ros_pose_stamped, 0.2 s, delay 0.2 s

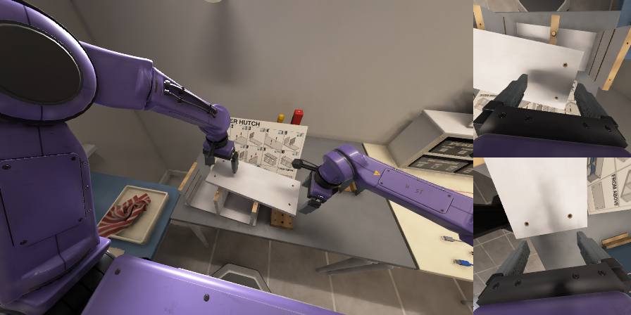R 420 -168 180, 2 11 -99, 99 -16 0, 94. L 470 145 211, -1 -6 -100, 16 99 -6, 93. Base. Head 12 50. Camera 125 16 694, 63 13 -77, 21 -98 0
right_pose: {position: {x: 0.4196, y: -0.1676, z: 0.1801}, orientation: {x: -0.759, y: -0.649, z: -0.044, w: 0.035}}
right_gripper: {position: 0.0939}
left_pose: {position: {x: 0.4699, y: 0.1447, z: 0.2105}, orientation: {x: -0.079, y: -0.996, z: 0.029, w: 0.003}}
left_gripper: {position: 0.0931}
base: {forward: 0.0000, left: 0.0000, turn_left: 0.000}
head: {pan: 0.211, tilt: 0.874}

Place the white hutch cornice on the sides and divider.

right_pose: {position: {x: 0.4210, y: -0.1649, z: 0.1698}, orientation: {x: -0.759, y: -0.649, z: -0.046, w: 0.038}}
right_gripper: {position: 0.0940}
left_pose: {position: {x: 0.4687, y: 0.1425, z: 0.2004}, orientation: {x: -0.079, y: -0.996, z: 0.032, w: 0.003}}
head: {pan: 0.210, tilt: 0.874}
